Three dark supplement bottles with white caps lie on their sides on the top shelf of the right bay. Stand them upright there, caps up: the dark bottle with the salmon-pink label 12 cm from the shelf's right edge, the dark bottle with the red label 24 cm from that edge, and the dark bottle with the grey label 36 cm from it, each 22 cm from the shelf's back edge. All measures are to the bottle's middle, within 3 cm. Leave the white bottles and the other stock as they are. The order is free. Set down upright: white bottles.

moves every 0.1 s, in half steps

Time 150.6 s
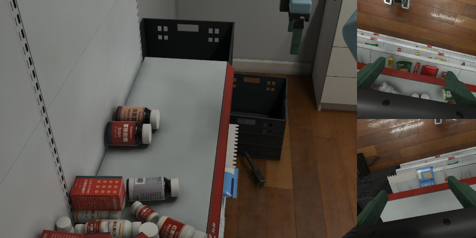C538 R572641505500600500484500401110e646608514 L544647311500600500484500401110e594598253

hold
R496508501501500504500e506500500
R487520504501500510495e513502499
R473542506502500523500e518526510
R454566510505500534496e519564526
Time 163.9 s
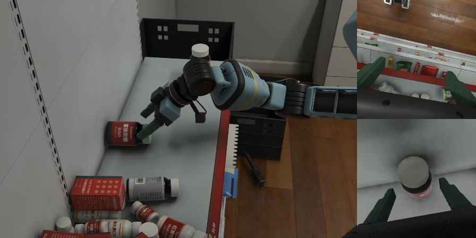C538 R470687478430571503495500400081e577681495 L544647311500600500484500401110e594597253

R449540504
R458538502
R465532501
R474522502
R484514501
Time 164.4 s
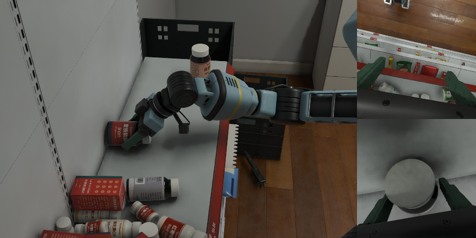C538 R461695479430571504495500400081e572681489 L544647311500600500484500401110e594598253

R493508501
hold
hold
R501500499500500500471
hold
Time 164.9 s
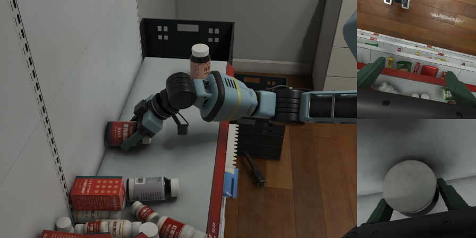C538 R460696479430571504495500400066e571682488 L544647311500600500484500401110e594598253

hold
hold
R501498501
R506488500e503492511
R513476499
R521456499
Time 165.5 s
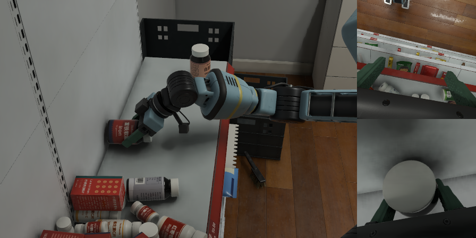C538 R461694479430571504495500400065e572681490 L544647311500600500484500401110e594598253

R528444498
R526452498
R518470499
R510486499
hold
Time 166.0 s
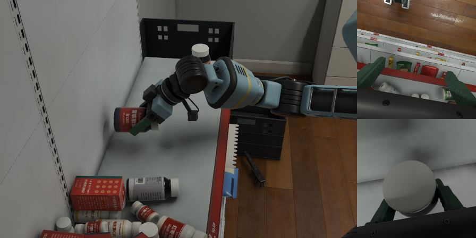C538 R467684478430571504495500400065e573678493 L544647311500600500484500401110e594598253

hold
hold
R506500506504496496500
R515498513509490489500
R528498526515484478500
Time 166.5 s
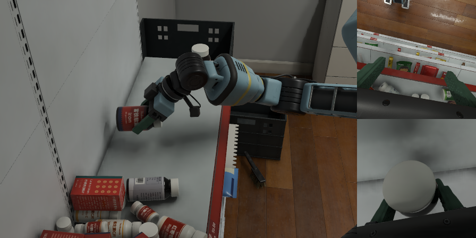C538 R470684481436576504502506400065e573675495 L544647311500600500484500401110e594598253

R537496536521478469500
R541494543525472465500
R543494548528470462500
R543494548528470460500
R543494548528472460500
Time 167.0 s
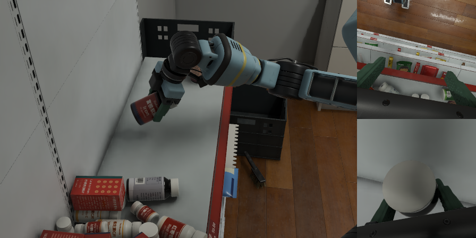C538 R480683492461591510530523407065e572666497 L544647311500600500484500401110e594598253

R544494549528472462500
R545492551528470462500
R545494551528470462500
R546496548529472461500
R544502549529472461500
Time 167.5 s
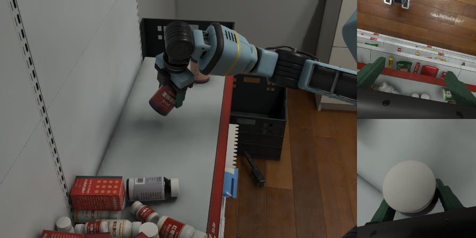C538 R492682506489595528563528427065e570657498 L544647311500600500484500401110e594598253

R543502548526472461500
R541504549526472461500
R538502549528470462500
R537502550529470461500
R538502549528470462500
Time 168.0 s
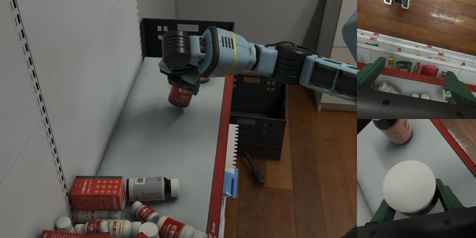C538 R503683519511585552587516454065e571654499 L544647311500600500484500401110e594598253

R538504549526472464500e517490517
R536506546525474465500e519488520
R529510539519480474500
R522522526512488483500
R511520514504494493500
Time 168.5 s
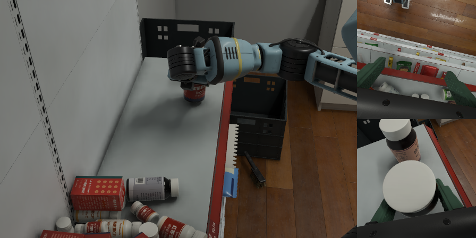C538 R510687529519571568596501473065e576653504 L544647311500600500484500401110e594598253

R506524506
R503516503500500500500
R500510500
hold
hold
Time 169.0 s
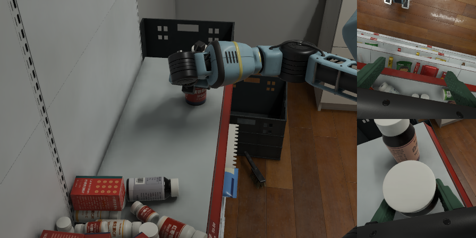C538 R511689530519571568596500473065e576655504 L544647311500600500484500401110e594598253

R500504500
hold
R500500500500500500500
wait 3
R500500500500500500523
hold
hold
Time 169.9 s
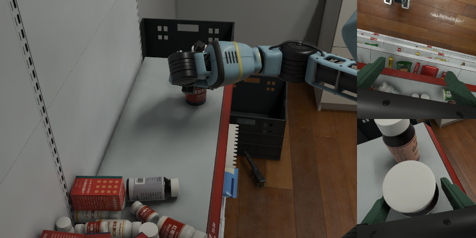C538 R511689530519571568596500473088e576655504 L544647311500600500484500401110e594598253

hold
hold
R499498496
R499492487
R495478474499500501500e493480496
R490464463e486458491
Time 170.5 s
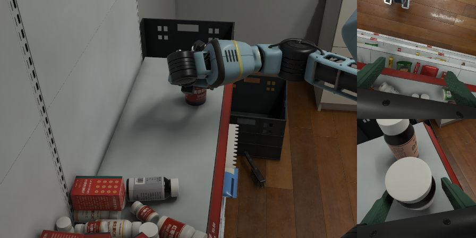C538 R510686526519571568596500473088e576653504 L544647311500600500484500401110e594598253

R487460449496506507500e485444487
R490466435490510512500e488446487
R491474423482516522500e493458490
R492486416475522529500e499474496
R492494411472526535500e501478501
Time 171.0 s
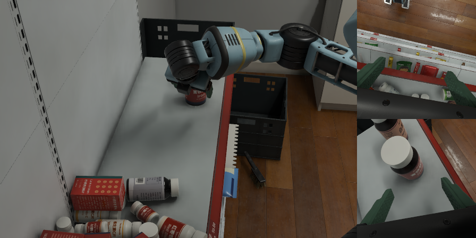C538 R508679507513583555590513459088e573642501 L544647311500600500484500401110e594597253

R491496409471528536500e507476504
R494496409469528537500e511476509
R492492411469528537500e515480510
R492498411468528536500e512498510
R487494411469528537497e510506510
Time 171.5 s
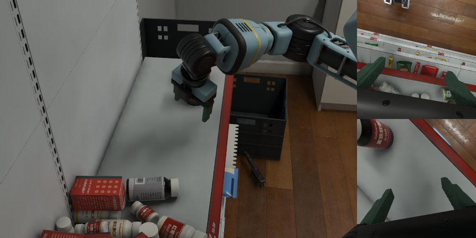C538 R505678482493595529569526433088e576637503 L544647311500600500484500401110e594597253

R488502412469528537507e508516512
R488504412469528537490e507518510
R486500413469526537500
R486510413469526537500
R488514415469528537500
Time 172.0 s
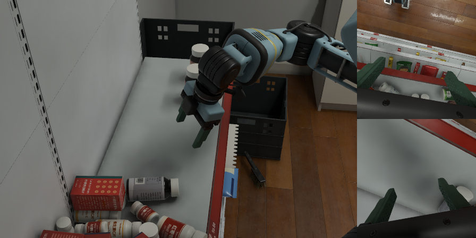C538 R502680457462592507537522410078e578643506 L544647311500600500484500401110e594598253

R491514415471528536495
R489512413471526536500
R488512412469526537496e488526490
R491510415471526536500e485526484
R493506426475522532500
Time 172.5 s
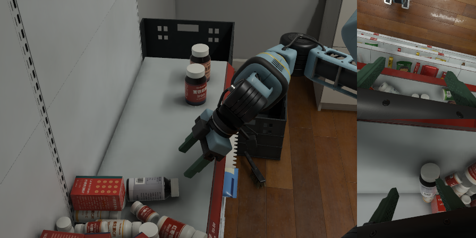C538 R500682436437577498512507401069e575649503 L544647311500600500484500401110e594598253

R494504448481516524500
R497506467488512514500
R496500484493506507500
hold
hold
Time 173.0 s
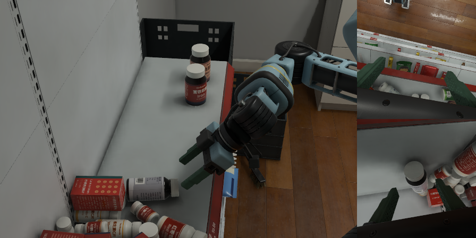C538 R499683430430571496504499400069e572653500 L544647311500600500484500401110e594598253

R501500501
R500500500
R492504500
R479510501
R460520499
R445528497
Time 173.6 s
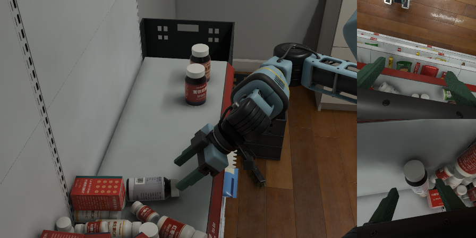C538 R494685430430571497504500400069e571655499 L544647311500600500484500401110e594598253

R445536497e479512478
R449542499501500501500e484512480
R456540500
R463534499
R475530499
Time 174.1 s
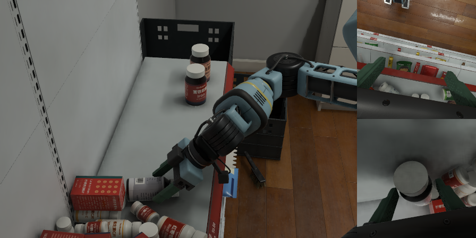C538 R482695430430571497504500400069e567659493 L544647311500600500484500401110e594598253

R483516500
R493508501
hold
R500500500
R500500500500500500471
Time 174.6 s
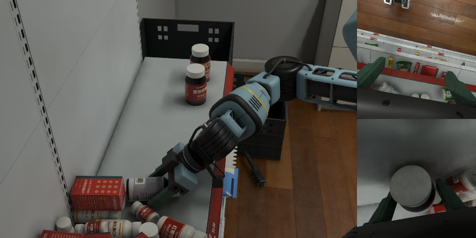C538 R479698430429571497504500400069e566660492 L544647311500600500484500401110e594598253

hold
hold
hold
R500498500
R506490500
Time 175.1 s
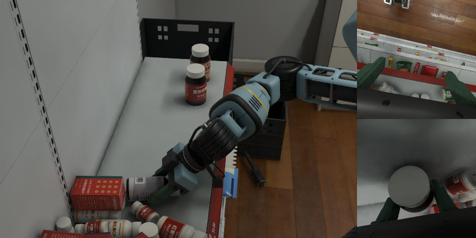C538 R479698430429571497504500400053e566660492 L544647311500600500484500401110e594598253

R511478500
R520460500
R528444501
R528448501
R521464499
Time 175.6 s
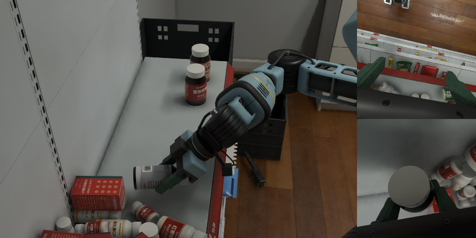C538 R485687430429571497505500400053e568656495 L544647311500600500484500401110e594598253

R511484500
hold
hold
R503498509503496494500e501486504
R507498519509492489500
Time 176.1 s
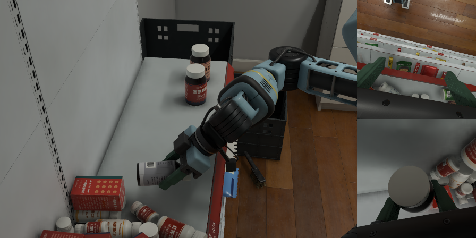C538 R486685430431572497505501400053e568654496 L544647311500600500484500401110e594598253

R513496537516484479500
R519494551523478472500
R521492563526476467500
R523492564528474462500
R521490566529472461500
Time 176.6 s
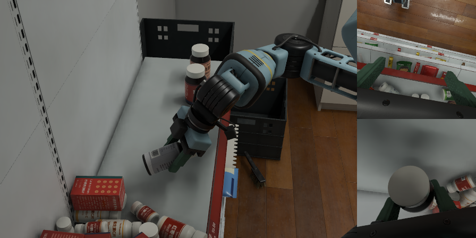C538 R491684444452588502527517405053e570646499 L544647311500600500484500401110e594598253

R522490567531472463500
R524490568531472463500e496466493
R522490570531472463500e496468490
R520492570529472464500e493474487
R518494568529472464500
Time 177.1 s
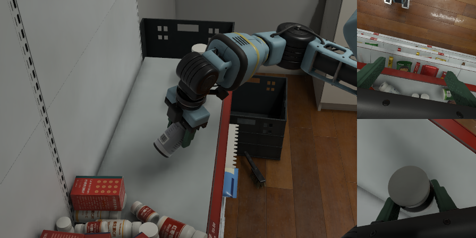C538 R497681462481597518558526423053e570638497 L544647311500600500484500401110e594597253

R520502567531474463500
R518500566532474464500
R518502566532472464500e489476483
R520504564529472464500e492464483
R521500566529472464500e495460483
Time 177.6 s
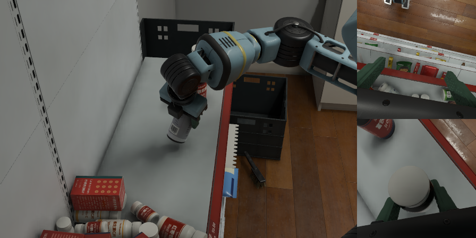C538 R503682482508589546585518450053e567631492 L544647311500600500484500401110e594598253

R518494566529472464500e495460480
R515498565529474464500e493480484
R513500560526476467500e495496491
R513512548519482476500e499506501
R509514536512488486500
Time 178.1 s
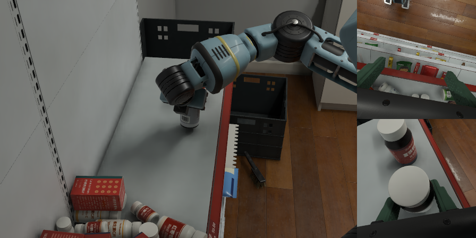C538 R506683496519573566596502471053e566628490 L544647311500600500484500401110e594599253

R507522521
R501524510
R498518504
R499510501
R500504500501500501500
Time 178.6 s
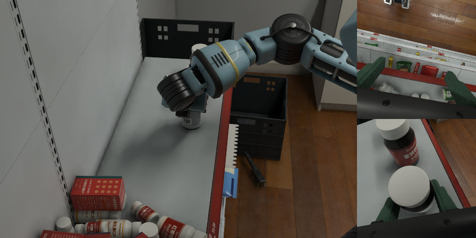C538 R507687500519571568596500473053e566631491 L544647311500600500484500401110e594598253

hold
hold
R500502500
R500500500
hold
hold
hold
R500500500500500500523
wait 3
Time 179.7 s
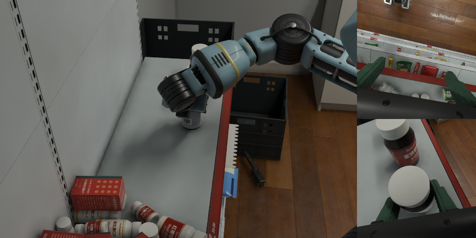C538 R507687500519571568596500473058e566631491 L544647311500600500484500401110e594598253

hold
hold
hold
R499494496
R495486489
R491472473
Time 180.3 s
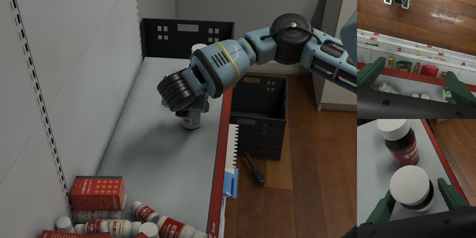C538 R506686499519571568596501473076e566630490 L544647311500600500484500401110e594598253

R488458459
R493446449497504503500e492462472 Le500500500
R503442445493508510500e502450476
R521444444485514519500e521440496
R539448446478520526500e539444521
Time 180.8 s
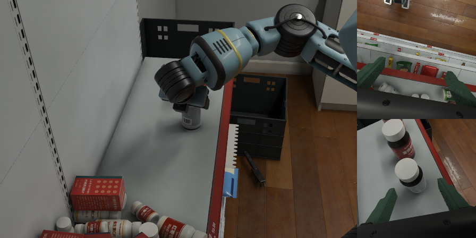C538 R507673485517576563594506468076e566620485 L544647311500600500484500401110e594599253

R546448450474524531500e550454538
R548458454474524531500e550470544
R536466465480520525500
R522478476487512515500
R510490488493506507500
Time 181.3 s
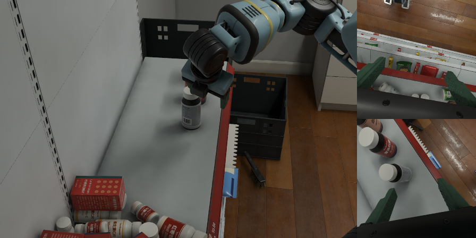C538 R517662475507589546584519450076e577612493 L544647311500600500484500401110e594598253

hold
hold
hold
hold
hold
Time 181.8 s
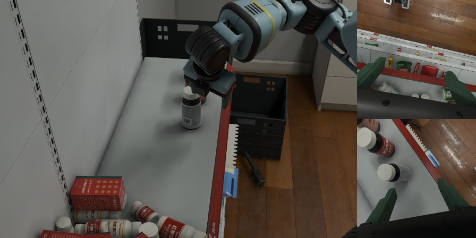C538 R517662474506589544583519448076e577612494 L544647311500600500484500401110e594598253

hold
hold
hold
hold
hold
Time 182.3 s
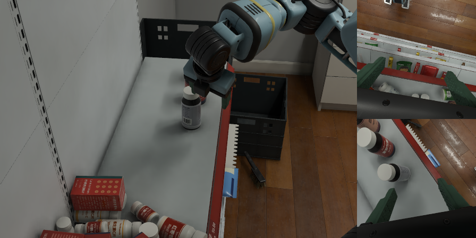C538 R517662474506589544583519448076e577612494 L544647311500600500484500401110e594598253

done
